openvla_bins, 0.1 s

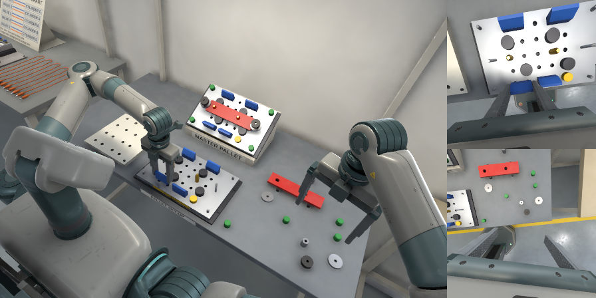R 244 166 653, -9 70 71, 69 55 -46, 128. L -225 97 1000, -10 70 71, 85 43 -30, 57. Base. Camera 867, 9 -70 -71

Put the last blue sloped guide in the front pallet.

128 128 128 128 128 128 255 128 129 129 128 128 128 93 128 128 128
